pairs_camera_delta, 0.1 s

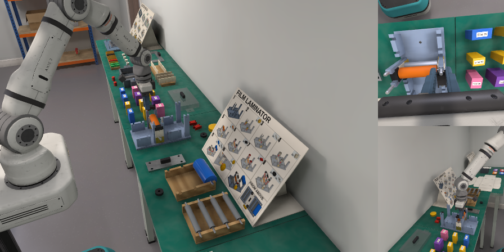R -187 -89 1354, 3 84 55, -34 -51 79, 18. Base. Camera 789, -3 -84 -55

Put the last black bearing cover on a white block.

position x=+0 y=+2 z=+2 grip=-8
